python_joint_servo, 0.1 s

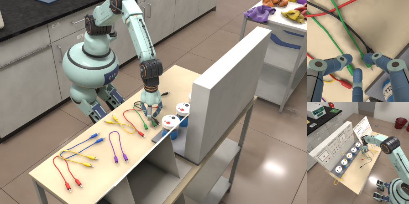R joints 33 39 79 7 54 -29, 474 -320 44, 0 0 -100, 99 -13 0, 22, tips 0 -19 147, 17 9 146, -17 9 147. Torso joints 205. Base. Camera 1004 -1303 984, -37 70 -61, 88 48 2
arm.servo_j([0.575, 0.686, 1.373, 0.121, 0.936, -0.508])
arm.gripper.move(0.022)
arm.move_thumb(0.000, -0.019, 0.147)
arm.move_index(0.017, 0.009, 0.146)
arm.move_middle(-0.017, 0.009, 0.147)
torso.move(0.205)
base.move(0.000, 0.000, 0.000)

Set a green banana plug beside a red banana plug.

arm.servo_j([0.574, 0.687, 1.379, 0.122, 0.930, -0.517])
arm.gripper.move(0.023)
arm.move_thumb(0.000, -0.020, 0.146)
arm.move_index(0.017, 0.010, 0.146)
arm.move_middle(-0.017, 0.010, 0.146)
